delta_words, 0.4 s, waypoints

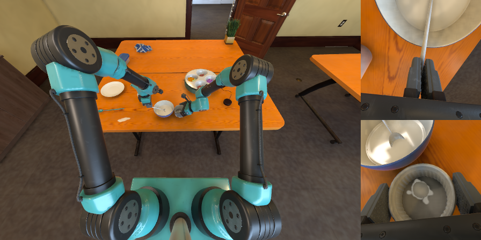R -4 710 582, -78 58 25, 31 0 95, 89. L -216 643 568, 4 100 0, 14 -1 -99, 6. Camera 750, 0 82 57, 100 0 0

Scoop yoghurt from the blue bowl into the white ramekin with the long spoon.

R right 0 close 10 L right 1 down 4 tipaway 0 close 6
